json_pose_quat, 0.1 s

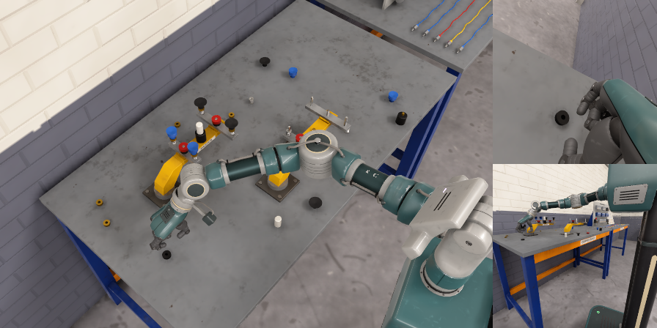R 686 33 907, -1 0 -100, 49 87 0, 21, tips 17 22 106, 17 72 107, 6 44 74, -10 40 66, -22 39 60. Base. Camera 204 488 2155, 27 -51 -82, -89 -45 -2
{"arm": {"position": [0.686, 0.033, 0.907], "rotation": [0.003, -0.253, -0.967, 0.000], "gripper": 0.021, "thumb": [0.017, 0.022, 0.106], "index": [0.017, 0.072, 0.107], "middle": [0.006, 0.044, 0.074], "ring": [-0.010, 0.040, 0.066], "little": [-0.022, 0.039, 0.060]}, "base": [0.000, 0.000, 0.000]}

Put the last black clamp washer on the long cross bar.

{"arm": {"position": [0.697, 0.052, 0.897], "rotation": [0.000, -0.261, -0.965, -0.003], "middle": [0.006, 0.044, 0.075], "ring": [-0.010, 0.040, 0.067], "little": [-0.021, 0.039, 0.060]}}
